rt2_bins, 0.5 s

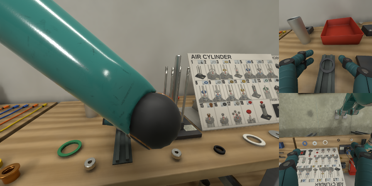R 306 -393 362, 2 0 -100, 0 100 0, 126, tips 0 -75 146, 12 74 147, -12 74 147. L 526 -7 51, 86 19 -48, 11 -97 -20, 64, tips 0 43 146, 12 -39 147, -12 -39 147. Base. Head -9 17. Camera 201 -14 239, 94 -14 -30, -15 -99 0

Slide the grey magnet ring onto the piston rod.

0 128 128 128 128 128 128 0 128 128 128 128 128 128 128 128 128 128 127 124 128 127 129 136 128 123 128 128 128 128 128 128 128 128 128 128 128 128
